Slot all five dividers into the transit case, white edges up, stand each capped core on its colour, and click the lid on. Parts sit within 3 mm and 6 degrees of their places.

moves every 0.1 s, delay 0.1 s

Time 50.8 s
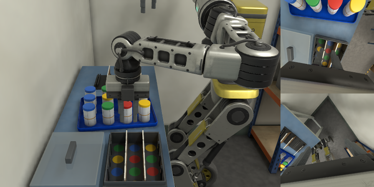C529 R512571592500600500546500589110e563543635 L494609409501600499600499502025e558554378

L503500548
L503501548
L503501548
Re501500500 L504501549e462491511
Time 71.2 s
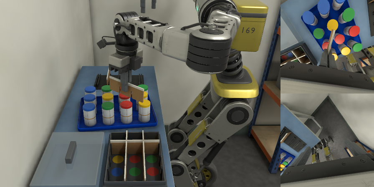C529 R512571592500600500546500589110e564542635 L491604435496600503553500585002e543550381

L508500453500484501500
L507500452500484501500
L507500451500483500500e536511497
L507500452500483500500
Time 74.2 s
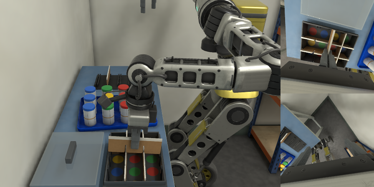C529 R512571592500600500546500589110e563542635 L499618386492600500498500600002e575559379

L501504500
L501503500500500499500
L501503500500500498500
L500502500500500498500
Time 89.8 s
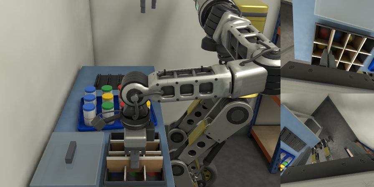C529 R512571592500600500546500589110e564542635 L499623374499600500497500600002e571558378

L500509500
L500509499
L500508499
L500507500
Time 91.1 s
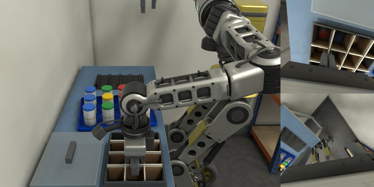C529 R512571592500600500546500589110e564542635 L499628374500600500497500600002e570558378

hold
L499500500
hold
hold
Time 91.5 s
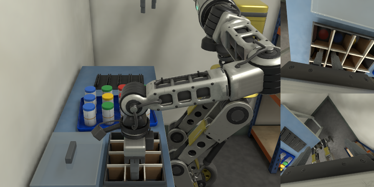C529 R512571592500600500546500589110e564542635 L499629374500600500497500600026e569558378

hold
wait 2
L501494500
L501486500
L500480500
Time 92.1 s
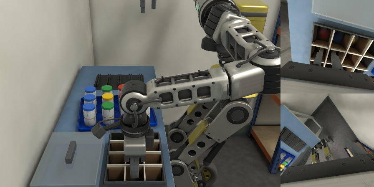C529 R512571592500600500546500589110e564542635 L499626374500600500497500600026e570558378

L499476500
L499473500
L498472504500501500530e500503500
L494478517500506500500
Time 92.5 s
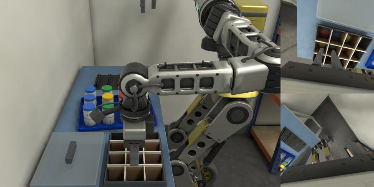C529 R512571592500600500546500589110e564542635 L499614374499600500498500600046e571558378

L489486530500510500500
L486494538500513500500
L484499542500515499500
L484501543500516499500
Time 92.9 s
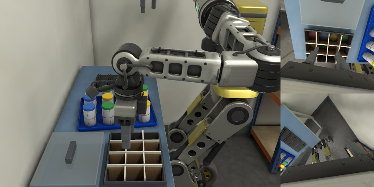C529 R512571592500600500546500589110e564542635 L493610390500600500517501599056e564556378

L484501544501515500500
L485500544501515500500
L485500543500515500500
L484501543500516500500
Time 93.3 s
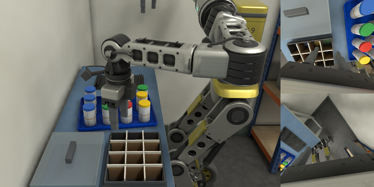C529 R512571592500600500546500589110e564542635 L486611409500600500539500592056e551552379

L484502542501516500500
L484501542501515500500e465489512
L485500542500515500500
L485503539500514500500
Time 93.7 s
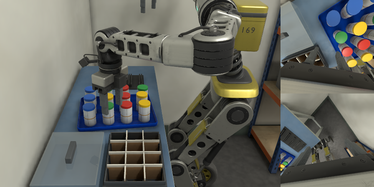C529 R512571592500600500546500589110e564542635 L479611428500600500560500580056e535548383

L487508534500512500500
L491514521500507501500
L496518509501503501500
L499517502
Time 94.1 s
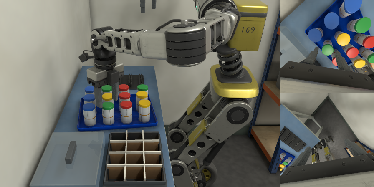C529 R512571592500600500546500589110e564542635 L475617438500600500569500572056e526548388

L500513500500500500500
L500507499
hold
hold
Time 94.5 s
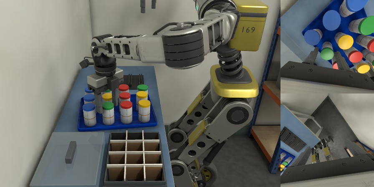C529 R512571592500600500546500589110e564542635 L475620437500600500569500572056e525549388

L500500500
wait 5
L500500500500500500478
hold
hold
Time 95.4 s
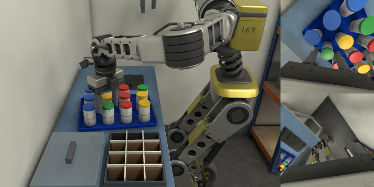C529 R512571592500600500546500589110e564542635 L475620437500600500569500572039e525549388

hold
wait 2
L500494500e501495500
L500486500
L500478500
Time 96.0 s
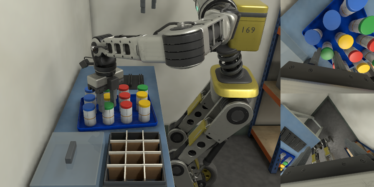C529 R512571592500600500546500589110e564542635 L475618437500600500569500572039e526548388

L500473499
L500470500
L499470499
L502473490
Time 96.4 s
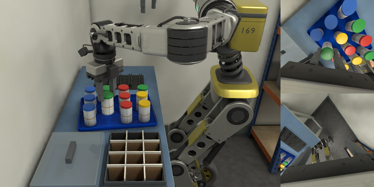C529 R512571592500600500546500589110e564542635 L475606437500600500569500572039e527545388

L506478480
L511487469
L514496462
L513500461
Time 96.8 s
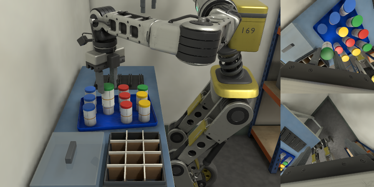C529 R512571592500600500546500589110e564542635 L478599427500600500569500572039e538547383

L512499462
L513499462
L512501463
L508507472
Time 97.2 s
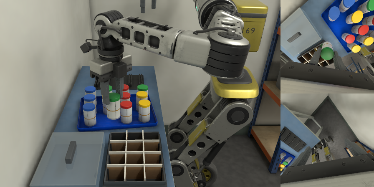C529 R512571592500600500546500589110e564542635 L484598410500600500569500572039e550552379

L504513483
L502515493
L501513498
L501507500
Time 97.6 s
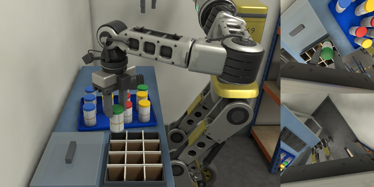C529 R512571592500600500546500589110e564542635 L486604404500600500569500572039e553553378

hold
L500500501
hold
hold
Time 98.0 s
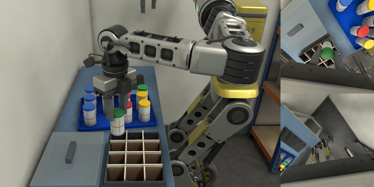C529 R512571592500600500546500589110e564542635 L486605404500600500569500572039e553553378

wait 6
L501504500
L502509499
L501512499
L500514499
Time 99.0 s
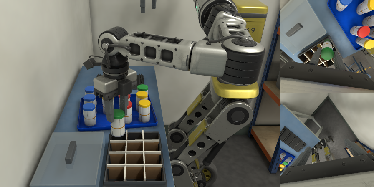C529 R512571592500600500546500589110e564542635 L486607404500600500569500572039e554553378

L500515499
L500515500
L500515500
L500515500
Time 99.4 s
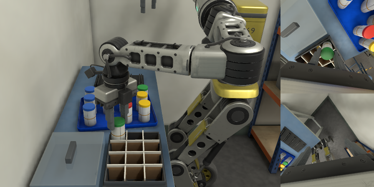C529 R512571592500600500546500589110e564542635 L486614403500600500569500572039e554553378

L500513500
L500510500
L500508500
L500506500
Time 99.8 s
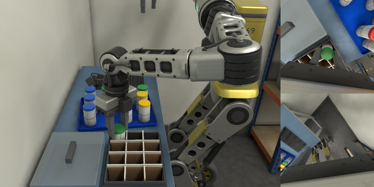C529 R512571592500600500546500589110e564542635 L486619403500600500569500572039e553553378

L500503500
hold
hold
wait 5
L500501500500500500515
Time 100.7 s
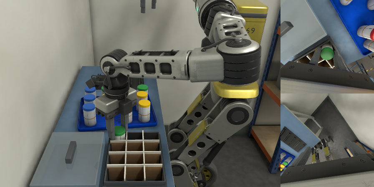C529 R512571592500600500546500589110e564542635 L486620403500600500569500572039e553553378

hold
L500501500
hold
hold
hold
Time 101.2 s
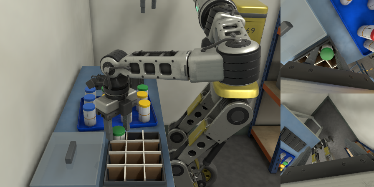C529 R512571592500600500546500589110e564542635 L486621404500600500569500572054e553553378

L500494500
L500487500
L498479503
L494476508
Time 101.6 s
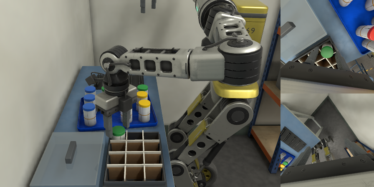C529 R512571592500600500546500589110e564542635 L486615404500600500569500572054e553553378

L484482519
L474493529e465489508
L470499534
L470501535e459487516
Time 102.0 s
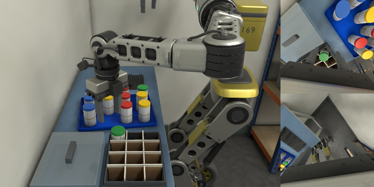C529 R512571592500600500546500589110e564541635 L476611415500600500569500572054e540549382

L471501536
L470499535
L472503534
L475508529e469495522
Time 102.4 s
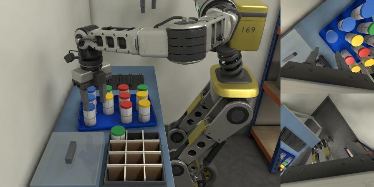C529 R512571592500600500546500589110e564542635 L464611430500600500569500572054e523546391

L484514519
L493518508
L499518502
L500514500
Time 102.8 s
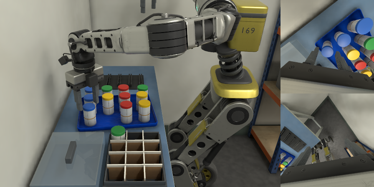C529 R512571592500600500546500589110e564542635 L459618435500600500569500572054e516546395

L501507500
hold
hold
hold
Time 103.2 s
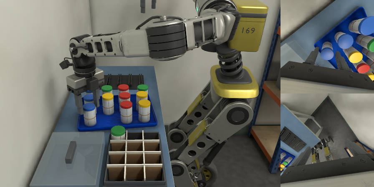C529 R512571592500600500546500589110e564542635 L460620435500600500569500572054e516547395

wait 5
L501500499500500500494
L501501498500500500480
hold
hold
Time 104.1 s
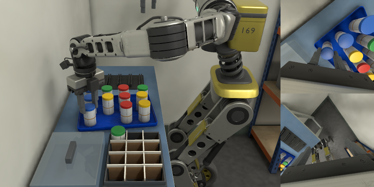C529 R512571592500600500546500589110e564542635 L460620435500600500569500572039e517547395

L500500500
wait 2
L500493500
L500485500
L500476500
L501470500
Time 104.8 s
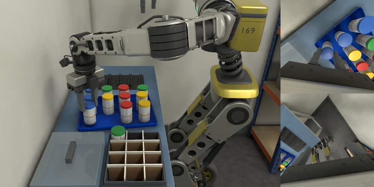C529 R512571592500600500546500589110e564542635 L460616435500600500569500572039e518546394

L501468500
L503468499e504488498
L511474493
L520481484
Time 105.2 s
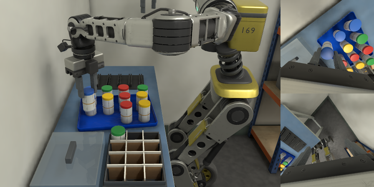C529 R512571592500600500546500589110e564541635 L461602435500600500569500572039e521541392

L528491476
L532498472
L534501471
L534500471
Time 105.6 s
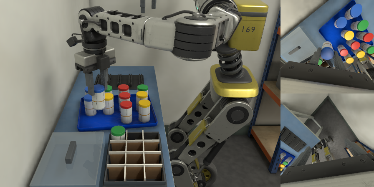C529 R512571592500600500546500589110e564541635 L474599424500600500569500572039e536546383

L534500471
L534501472
L534500473e541520492
L532501475
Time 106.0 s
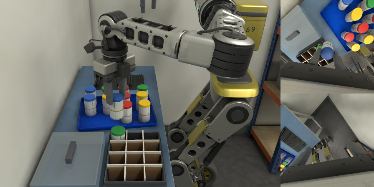C529 R512571592500600500546500589110e564542635 L489599411500600500569500572039e555553378

L525507481
L516512487e521511500
L508515494
L502513498
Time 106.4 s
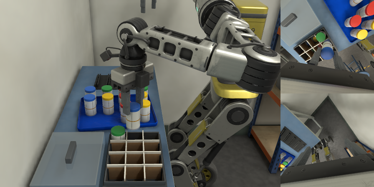C529 R512571592500600500546500589110e564542635 L498602404500600500569500572039e565558378

L500508500
hold
hold
hold
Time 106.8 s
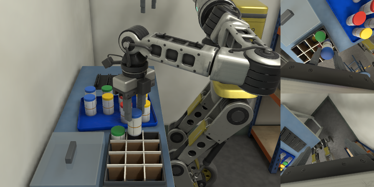C529 R512571592500600500546500589110e564542635 L498605404500600500569500572039e565558378

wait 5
L500504500
L500509500
L500513499
L500515499
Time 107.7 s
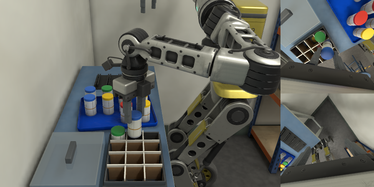C529 R512571592500600500546500589110e564542635 L498609404500600500569500572039e565558378

L500515500
L500515500
L500514500
L500514500
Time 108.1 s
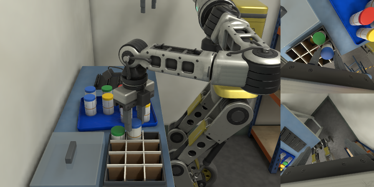C529 R512571592500600500546500589110e564542635 L498615404500600500569500572039e565558378

L500512500
L500510500
L499507501
L500505501
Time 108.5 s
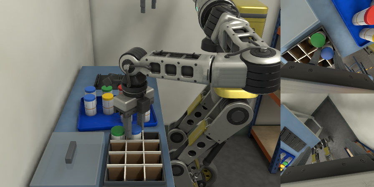C529 R512571592500600500546500589110e564542635 L498620404500600500569500572039e565557378

L500503500
hold
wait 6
L500502500500500500515
hold
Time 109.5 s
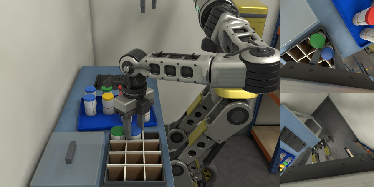C529 R512571592500600500546500589110e564542635 L498620404500600500569500572039e565557378

hold
hold
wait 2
L501494500
L501487500
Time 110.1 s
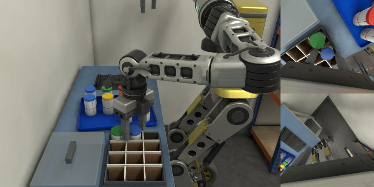C529 R512571592500600500546500589110e564542635 L498620404500600500569500572054e565557378

L501480503
L501477508
L503483522e494501500
L506492536
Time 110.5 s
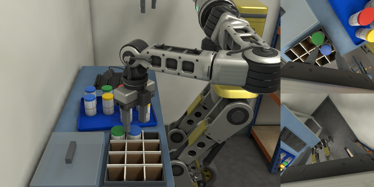C529 R512571592500600500546500589110e564542635 L499612407500600500569500572054e564558378

L508498542
L510501544
L510500544
L509500543
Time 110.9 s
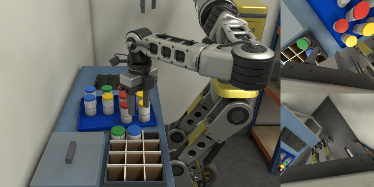C529 R512571592500600500546500589110e564542635 L502611425500600499569501572054e555554378

L508503538
L507509532
L504515520
L501518508
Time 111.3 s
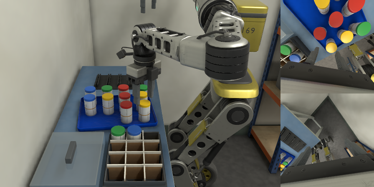C529 R512571592500600500546500589110e564542635 L506613441500600499569501572054e543551381

L500517501
L500513500
L500507500
hold
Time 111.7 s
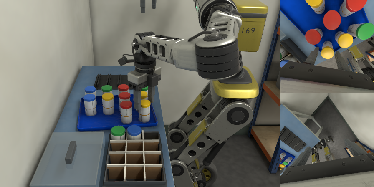C529 R512571592500600500546500589110e564542635 L506620442500600500569500572054e542551381

hold
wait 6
L500500500500500500480
hold
hold
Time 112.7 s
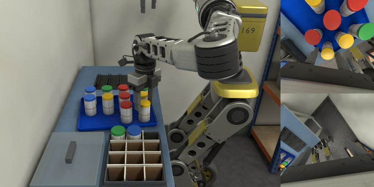C529 R512571592500600500546500589110e564542635 L506620441500600500569500572041e542552381

hold
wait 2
L500494500
L500486500
L500477500
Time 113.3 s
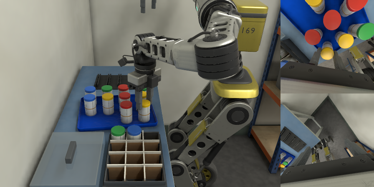C529 R512571592500600500546500589110e564542635 L506618441500600500569500572039e543551381

L500472500
L500469500
L500469499
L501474489
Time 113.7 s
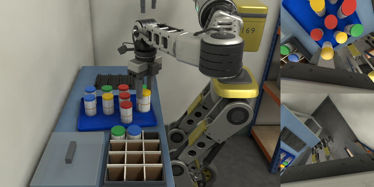C529 R512571592500600500546500589110e564542635 L506606441500600500569500572039e544550380

L503480476
L505489465
L505496459e540520496
L504500458
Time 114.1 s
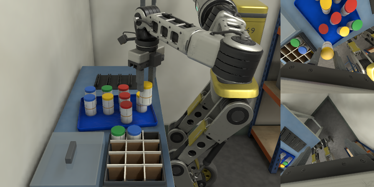C529 R512571592500600500546500589110e564542635 L507599430500600500569500572039e559555378

L504501458
L504501458
L504502460
L503507468
